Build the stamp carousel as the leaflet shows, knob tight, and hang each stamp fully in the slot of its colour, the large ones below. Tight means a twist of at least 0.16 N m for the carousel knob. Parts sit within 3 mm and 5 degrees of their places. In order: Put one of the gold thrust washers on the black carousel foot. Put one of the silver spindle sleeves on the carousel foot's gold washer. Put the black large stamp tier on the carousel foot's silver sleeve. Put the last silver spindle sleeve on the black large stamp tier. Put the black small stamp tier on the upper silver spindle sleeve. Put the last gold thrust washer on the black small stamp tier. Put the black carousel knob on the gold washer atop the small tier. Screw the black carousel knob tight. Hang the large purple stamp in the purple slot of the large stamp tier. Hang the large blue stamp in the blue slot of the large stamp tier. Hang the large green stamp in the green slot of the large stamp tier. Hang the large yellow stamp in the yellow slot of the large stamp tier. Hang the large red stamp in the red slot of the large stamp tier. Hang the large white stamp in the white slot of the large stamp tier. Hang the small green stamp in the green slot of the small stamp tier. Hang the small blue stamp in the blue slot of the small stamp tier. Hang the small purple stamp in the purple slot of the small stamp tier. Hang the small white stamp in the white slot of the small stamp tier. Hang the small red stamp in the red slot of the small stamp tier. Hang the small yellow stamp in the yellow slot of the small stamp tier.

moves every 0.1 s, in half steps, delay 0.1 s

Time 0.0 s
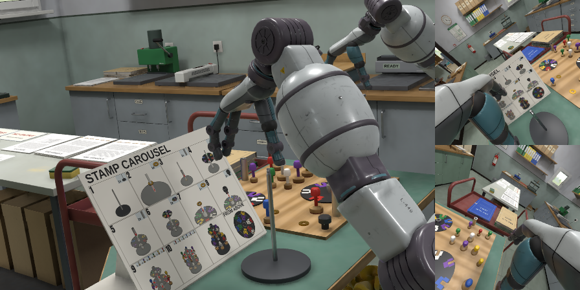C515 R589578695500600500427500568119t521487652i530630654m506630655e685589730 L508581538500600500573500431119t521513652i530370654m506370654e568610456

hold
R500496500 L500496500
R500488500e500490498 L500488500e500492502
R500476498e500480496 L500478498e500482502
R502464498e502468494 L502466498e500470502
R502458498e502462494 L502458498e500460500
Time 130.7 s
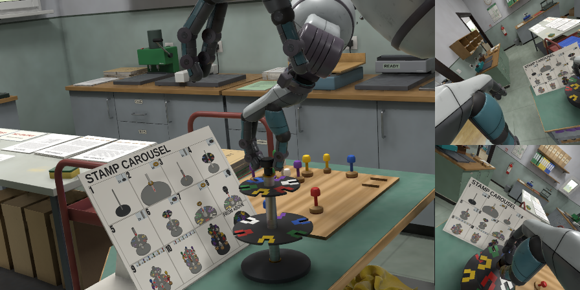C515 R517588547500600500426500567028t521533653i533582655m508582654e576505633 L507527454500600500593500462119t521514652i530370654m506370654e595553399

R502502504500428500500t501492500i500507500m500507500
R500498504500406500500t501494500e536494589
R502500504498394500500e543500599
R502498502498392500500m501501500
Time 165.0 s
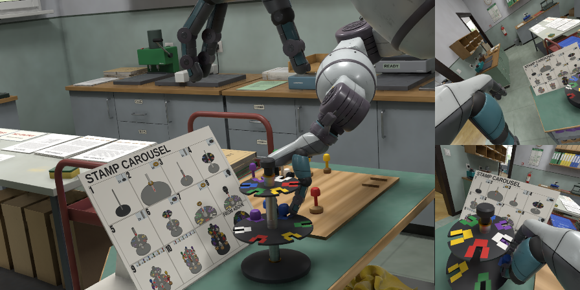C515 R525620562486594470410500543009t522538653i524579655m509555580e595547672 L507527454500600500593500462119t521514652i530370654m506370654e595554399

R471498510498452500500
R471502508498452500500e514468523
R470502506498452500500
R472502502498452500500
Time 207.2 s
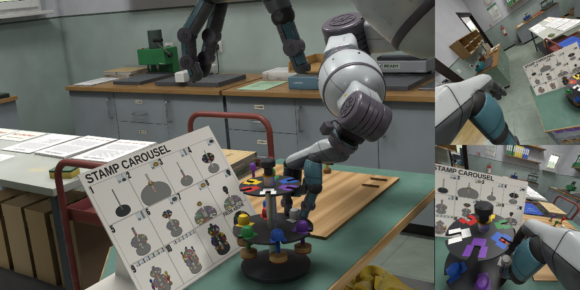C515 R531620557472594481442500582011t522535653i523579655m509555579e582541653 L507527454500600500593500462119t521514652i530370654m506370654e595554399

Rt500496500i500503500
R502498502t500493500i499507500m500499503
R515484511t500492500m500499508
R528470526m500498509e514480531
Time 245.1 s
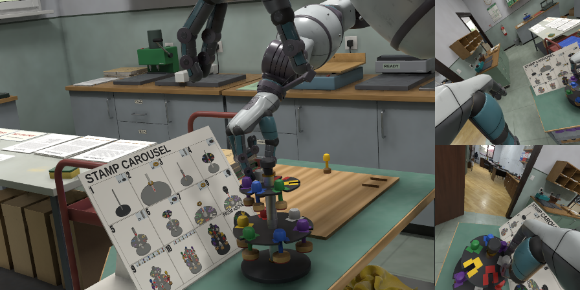C515 R512597558507598484408500461008t521537653i524576655m509555579e593520672 L507527454500600500593500462119t521514652i530370654m506370654e594554399

Rt500499500i500501500
Rt500497500i499503500
R498498504t501493500i499509499m500500502
R493482520t501492500m500501505
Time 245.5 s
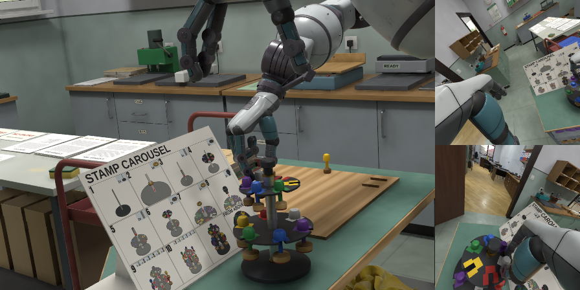C515 R512597558507598484408500461011t521535653i523578655m509555580e593520672 L507527454500600500593500462119t521514652i530370654m506370654e595554399

R485468541t500495500i499505500m500500506
R487466573500502500500t500499500i500501500e535480541
R495480600500504500500t500502500i500499500m500497506e550488558
R505498623500506500500t500503500m500498506e565498571
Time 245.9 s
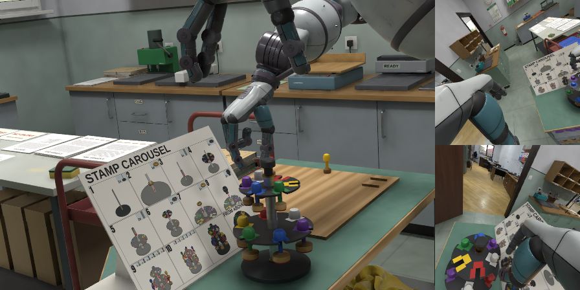C515 R510592569507599484408500462020t522530653i523585655m509555586e597517677 L507527454500600500593500462119t521514652i530370654m506370654e595554399

R515516635500506500500m500500506e575512577
R518522640500506500500m500500503e581514576
R520526638500506500500m500501502e581514570
R518522638500508500500e582512562
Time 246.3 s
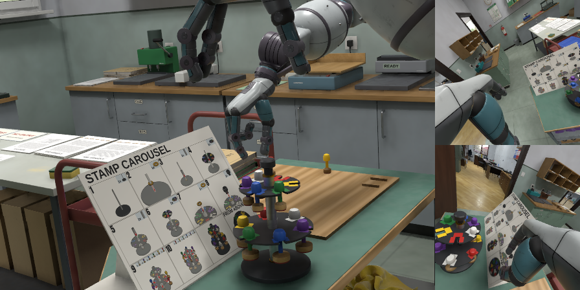C515 R513595596506599484406500466016t522532653i523584655m509554592e612519692 L507527454500600500593500462119t521514652i530370654m506370654e594554399

R518522638500508498500e580514556
R518522640500508498500e579516550
R518526640500506498500e577518546
R518526638500506500500e575518541
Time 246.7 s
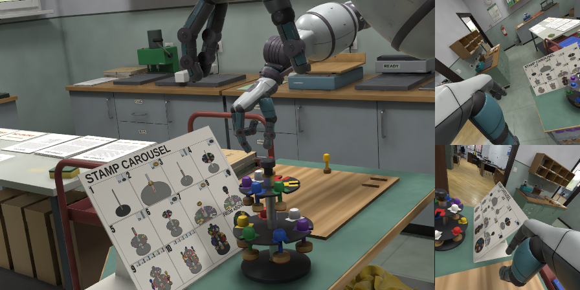C515 R516599624505599483404500471017t522532653i523584655m509554593e629522704 L507527454500600500593500462119t521514652i530370654m506370654e595554399

R518524638500508500500e572516535
R518522640500508500500e568516531
R518522638500508500500e560518524
R518526638500506498500e559522522
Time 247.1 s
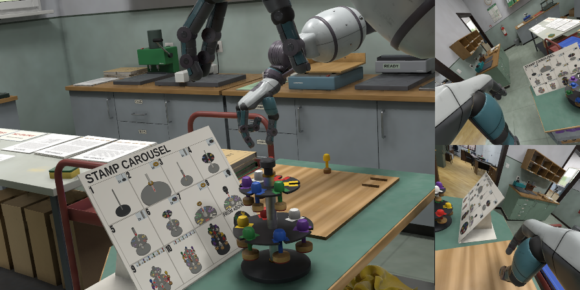C515 R520604653504598483403499475017t522532653i523584655m509554593e644525711 L507527454500600500593500462119t521514652i530370654m506370654e594554399

R516522639502506500500e553520518
R518524640502508500500e547520515
R518524638500508500500e541518511
R518524638500508500500e533520508
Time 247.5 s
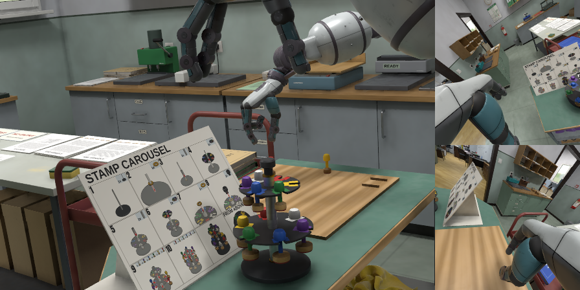C515 R524609681503598483402499480017t522532653i523584655m509554593e655529715 L507527454500600500593500462119t521514652i530370654m506370654e594554399

R518522636500508500500e526520506
R518522620e520520503
R511516597502504500500e508514503
R506510555502504500500
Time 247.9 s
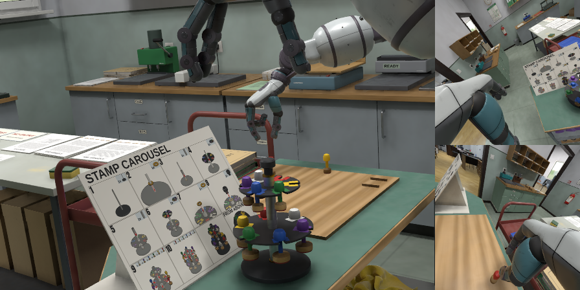C515 R527613707502598482401499484017t522532653i523584655m509554593e661534717 L507527454500600500593500462119t521514652i530370654m506370654e595554399

R503504518
hold
hold
hold
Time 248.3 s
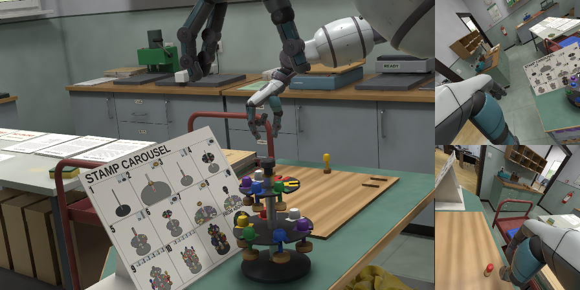C515 R528614711502598483401500486017t522532653i523584655m509554593e661535717 L507527454500600500593500462119t521514652i530370654m506370654e594553399

hold
R503526490
R506550478
R508570472
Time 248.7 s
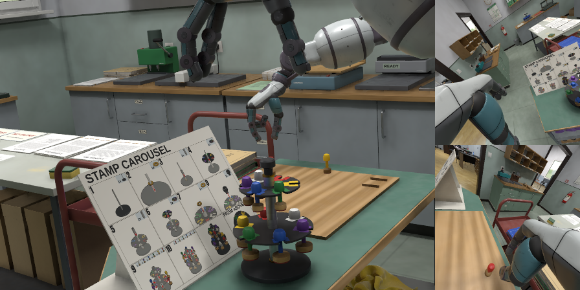C515 R528617710502598483401500486017t522532653i523584655m509554593e661535717 L507527454500600500593500462119t521514652i530370654m506370654e594554399

R506568474
R504560478e492518495
R503546486e494512496
R500524494e494506498
